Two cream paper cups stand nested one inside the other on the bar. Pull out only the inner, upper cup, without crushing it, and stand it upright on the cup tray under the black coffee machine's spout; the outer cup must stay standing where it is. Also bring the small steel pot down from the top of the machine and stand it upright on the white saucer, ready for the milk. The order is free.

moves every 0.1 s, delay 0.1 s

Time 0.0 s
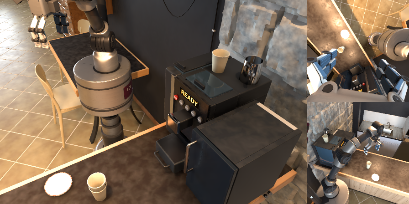C539 R406594459500600500525500597120e418569530

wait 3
Re501493504
R500501500e501488507
Re501484508
Re501484508
Re501481508
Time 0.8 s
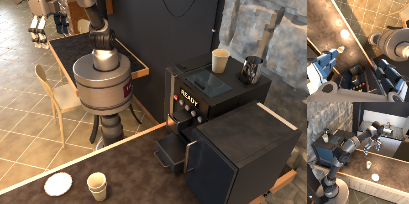C539 R406595459500600500525500597120e419565532

Re502479509
Re502478508
Re501477508
Re501475508
Re501474507
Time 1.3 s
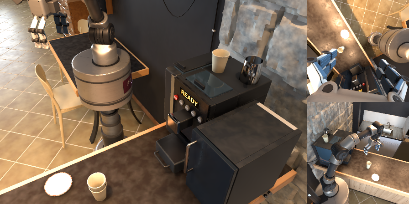C539 R406595459500600500525500597120e420555536

Re501475506
Re501476505
Re501476505
Re501476504
Re501476503
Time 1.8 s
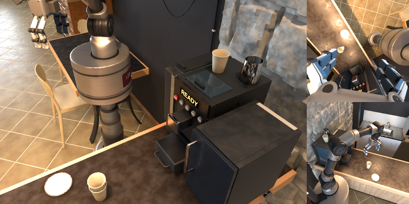C539 R406595459500600500525500597120e420542539

Re500477502
Re500477501
Re500477501
Re500477500
Re500480500
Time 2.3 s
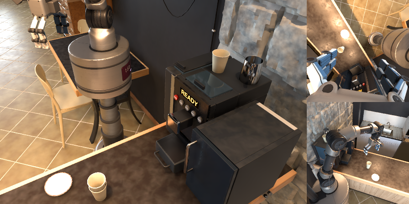C539 R406595459500600500525500597120e420531540

R500499500e500483500
Re500486499
Re500488499
Re500490499
hold
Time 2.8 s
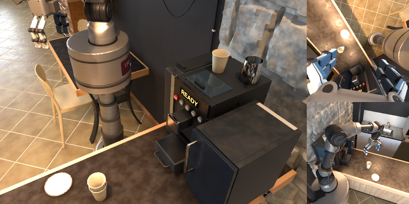C539 R406595459500600500525500597120e420522540

R500499500
Re500497500
hold
hold
hold
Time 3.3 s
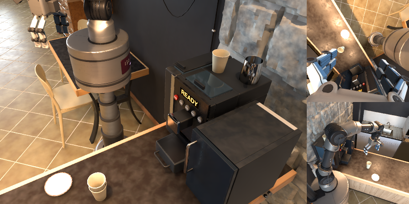C539 R406594459500600500525500597120e420520539

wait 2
R502500500
R505500501500501499500
R508499502
R512499502500502498500
R517499502499502498500
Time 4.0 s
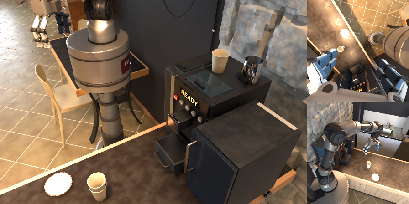C539 R408594460501600500526500597120e420520540

R521500503499503497500
R526501504499503496500
R531501505499504495500
R535500504498505495500
R540499505498505494500
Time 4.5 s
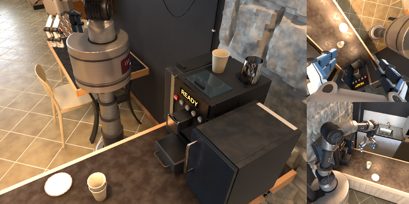C539 R421595461507600498532500595120e423518543

R543499507498505494500
R546499508497506494500
R547501510497507493500
R548501510497507493497
R549500510497507493500
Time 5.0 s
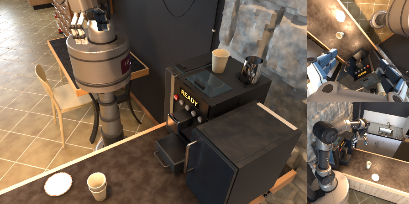C539 R444595465517598492542500591120e427516550

R550499510497507493500
R551499511497507493500
R551500512497507493500
R551501513496507493500
R551501511496507493500
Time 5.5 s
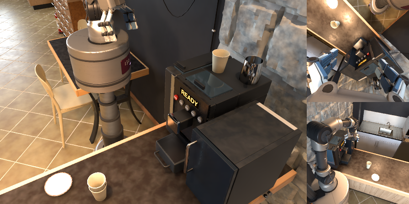C539 R470595471526595484554500584117e429515557

R551502510496507494497
R551503510496507494500
R551503510496507494500
R550503512496507494500
R550503513495507494500
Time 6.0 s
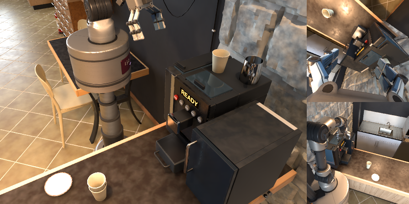C539 R495596477532591473564500577114e432515560

R549503512495507494500
R549502511495507495500
R549502510495507495500
R550502510495507495497
R550504511496507495500
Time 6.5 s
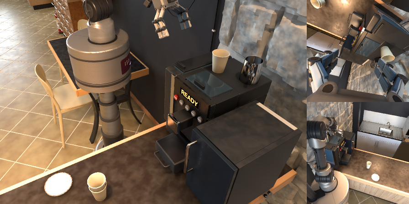C539 R520597483535585461574501567114e438516559

R552504511495507495500
R551504511495507496500
R550503511495507496500
R549504510495508496500
R549506509495508496500
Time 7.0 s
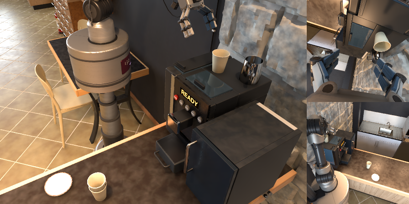C539 R546599488534579450582501557111e453520556

R549507508496507496500
R549507507496507497497
R547508505496507497500
R545509504495506497500
R541510503496506498500
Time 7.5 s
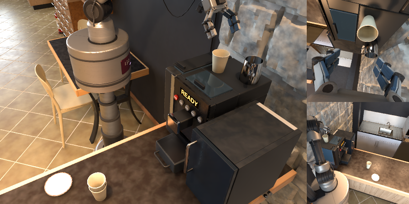C539 R570603492530574440589500545108e474530555

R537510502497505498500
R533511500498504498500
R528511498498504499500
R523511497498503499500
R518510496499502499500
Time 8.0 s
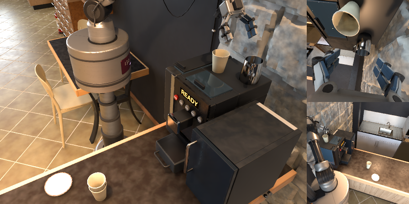C539 R588608492526571434593500537108e491546554

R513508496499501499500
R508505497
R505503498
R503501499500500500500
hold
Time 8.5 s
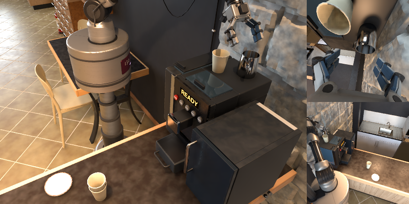C539 R593612491525570433594500535108e498554553

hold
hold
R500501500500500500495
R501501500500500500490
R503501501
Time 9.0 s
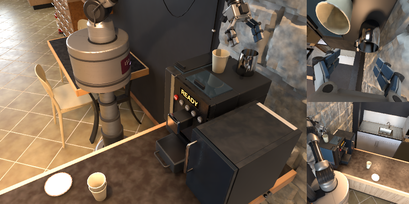C539 R593612491525570433594500535105e498555553

R505501501501500500491
R507503502502500501500
R508504502502500501500
R509507502502500501500
R508509502
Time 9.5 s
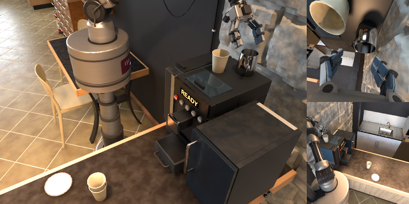C539 R596613492524572435594500535094e501559553

R507511502501500500500
R505511501501500500500
R504512500
R503513499
R503514499
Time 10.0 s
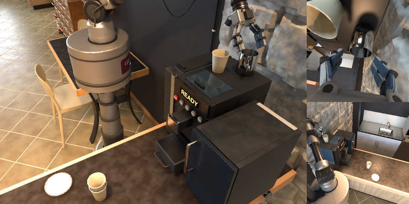C539 R599619492524573436594500535094e504565552

R502513499
R502512499
R502512499501500500500
R502512499
R501512499
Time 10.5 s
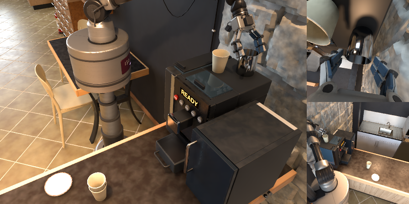C539 R600625492524573436594500535094e505569552

R500510499
R500508499
R500505499
R500503499
hold
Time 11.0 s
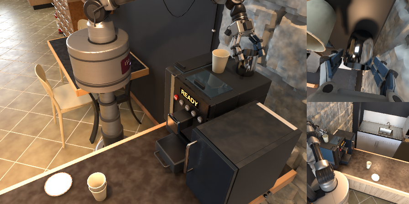C539 R600629491524573436594500535094e506571551

hold
R500500500500500500479
hold
hold
hold
hold
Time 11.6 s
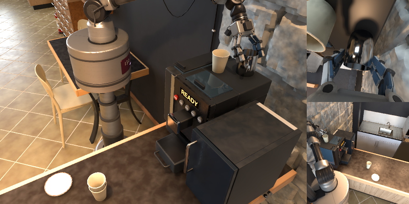C539 R600629491524573436594500535082e506571551

hold
hold
R500500500500500500496
hold
hold
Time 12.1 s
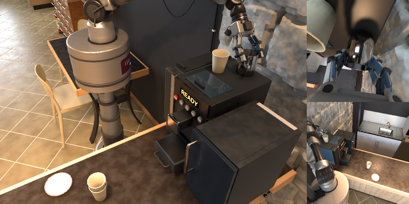C539 R600629491524573436594500535075e506571551

hold
hold
R500500500500500500492
hold
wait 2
R500499500
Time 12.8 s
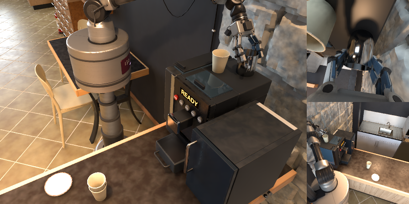C539 R600629491524573436594500535075e506571551

R500497500
R500493500499500500500
R500488500
R499483500500499500500
R499478500500498500500
R498475499500497500500
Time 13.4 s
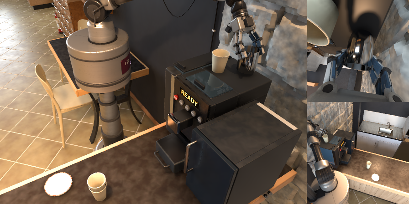C539 R600624491524573436593500536075e505569551

R498475499500496500500
R497476498500495500500
R496477497500495500500
R494478496500494500500
R493479496500494500500
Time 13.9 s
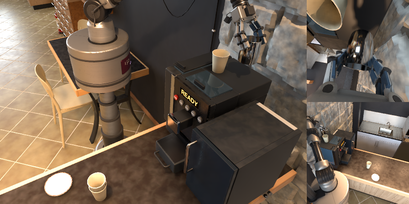C539 R599612490529573438590500543075e501561551

R492480495500494500500
R492481494500493500500
R491484493500493500500
R490486492500493500500
R490488493500493500500
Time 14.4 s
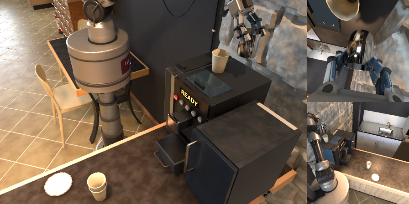C539 R595604487536573442585500553075e494551549

R491490494500494500500
R493494496500496500500
R496497497500498500500
R498498498
R499499500500499500500
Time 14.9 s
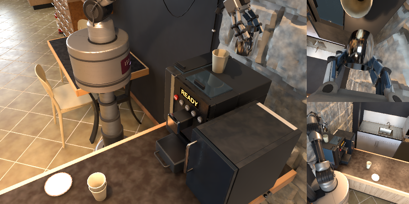C539 R591600484541573445580500560075e488544548

hold
hold
R500499500
hold
hold
R498500499
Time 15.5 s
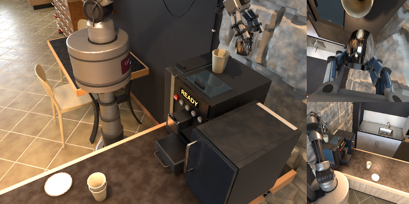C539 R591600484541573445579500561075e488544548

R495500495
R491499491
R485499487
R480498483
R475498479
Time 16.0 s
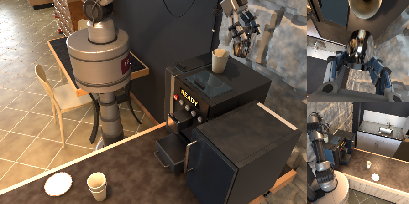C539 R587600480542573445579500561075e486542547

R471498476
R467499473
R463498470
R460499467501501501500
R458499467
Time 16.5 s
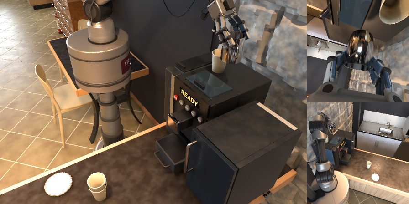C539 R571599467542573446579500561075e476535543

R457501468500502500500
R457502470
R456501470500503501500
R455500469500503501500
R455501470500503500500
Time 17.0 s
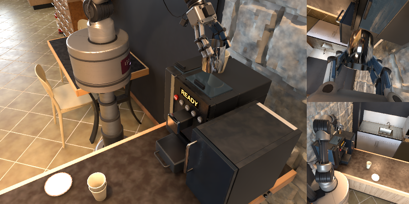C539 R549600450540573445581500558075e465530538

R454502471500504500500
R453503472500505501500
R453504474500505501500
R453504476499505500500
R452504477500505500500
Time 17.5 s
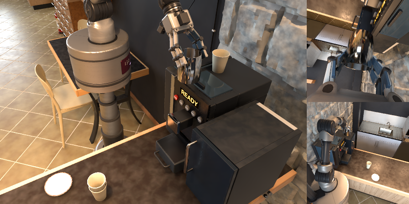C539 R526601436535573442585500552075e455528534

R451504478500506500500
R451504478500506500500
R451506478500507501500
R450505479500507501500
R450507481500507500500
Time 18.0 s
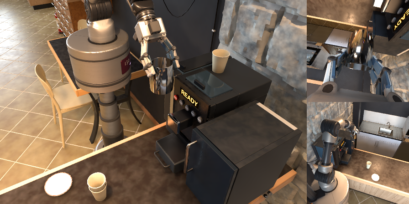C539 R501604424529573439590500543075e447526532

R450507483500508500500
R450507485500509500500
R450507486500509501500
R450507487500509501500
R449508488500509500500
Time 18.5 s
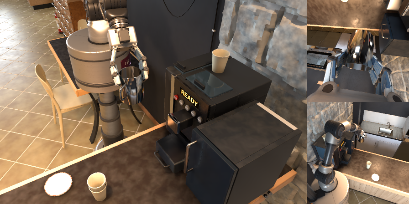C539 R476608416521573435595500530075e440526529

R449509490500509500500
R450510491500509500500
R451510492500509501500
R451510493500509501500
R451511493500510500500
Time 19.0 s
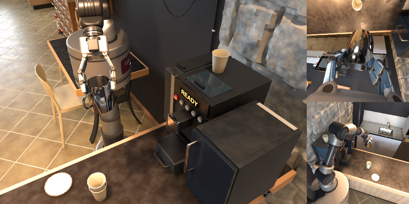C539 R450613411510573433599500515075e433527526

R450512493499510500500
R449514494499509500500
R450517495500508500500
R450519497500508500500
R451522499500509501500
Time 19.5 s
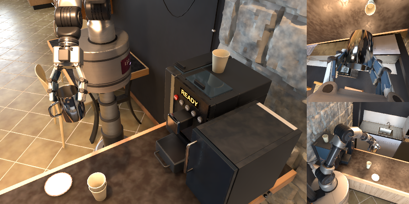C539 R425620408500573432600500500075e426529522

R454526501500508501500
R457530502500508500500
R459534503500507500500
R459537505500507500500
R463539507500506500500
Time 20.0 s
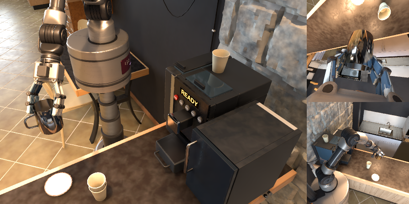C539 R403635408490573432599500486075e418535515

R467540509500506500500
R472542508500505501500
R477542507500505500500
R483541506
R487538505500503500500
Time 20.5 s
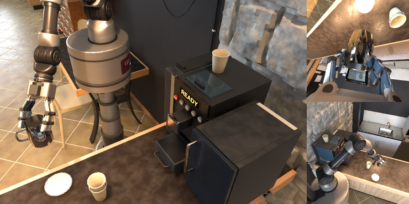C539 R388657411484573433597500477075e411545505

R491533505
R493528504
R495521504501501500500
R497515503
R499508502
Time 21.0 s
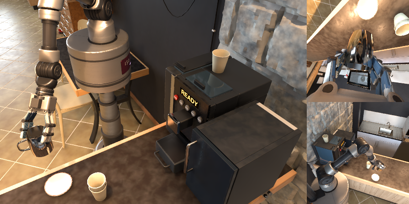C539 R384671413483573434597500475075e406555499

R500504501
R500501501
hold
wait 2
R501501500
R501505500e500505500
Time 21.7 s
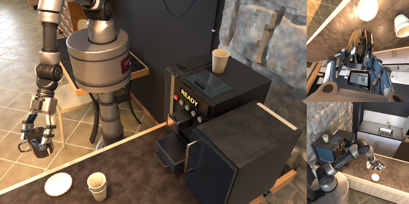C539 R384673414482573434597500474075e406556498

R500510500e500511501
R500517500e500517501
R500522500e500522500
R500526500e499525498
R500526500e499525498
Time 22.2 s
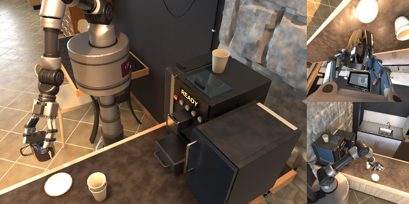C539 R384680414482573434597500474075e406563498

R500523500e500522499
R500519501e500520501
R500521501e500522500
R500521500e500522500
R500522500e500522500
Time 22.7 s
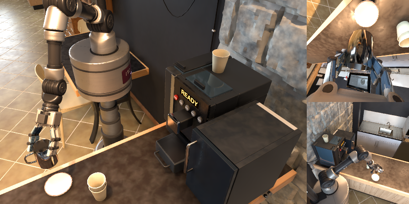C539 R384692414482573434597500474075e406575497

R500522500e500522500
R500521501e500521500
R500519500e500519501
R500519500e500520501
R500521500e500522500
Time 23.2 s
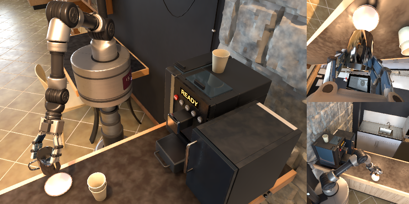C539 R384703414482573434597500474075e406586497

R500521500e500521500
R500521500e500521500
R500521500e500521500
R500521501e500521500
R500519500e500519501
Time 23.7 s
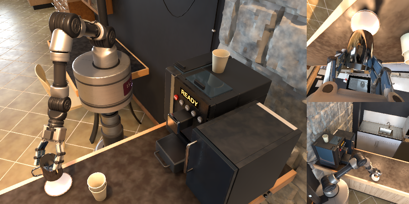C539 R384714414482573434597500474075e406597497

R500515500e501517503
R500509500e501512503
hold
hold
hold
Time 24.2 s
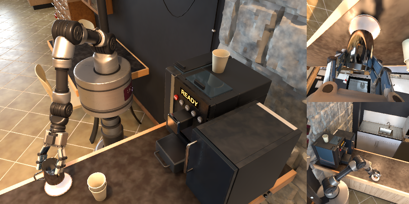C539 R384721414482573434597500474075e406604498

hold
hold
hold
R501501500
R501504500
R501506500
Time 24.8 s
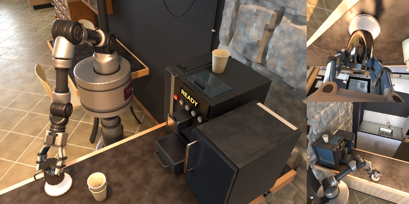C539 R384721414482573434597500474075e406604498

R500506500
R501506500
R501505500
R501506500
R500506500
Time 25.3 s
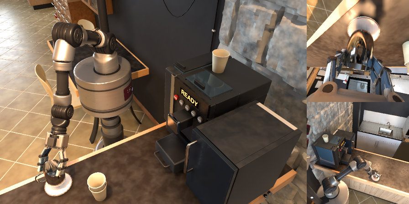C539 R384724414482573434597500474075e406606496

R501506500
R501506500
R501506500
R500506500
R500505500
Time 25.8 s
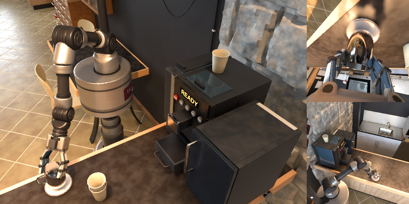C539 R385727413482573434597500474075e406609495

R500506500
R500506500
R500505501
R500504501
R500503501
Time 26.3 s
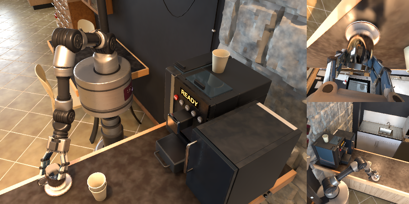C539 R385730413482573434597500474075e406611494

R500503500
hold
R500502500
R500502500
R500502500
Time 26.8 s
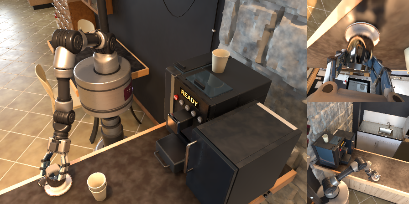C539 R385732413482573434597500474075e405612493

R500502500
R500502500
R499503500
R500504501
R500499501
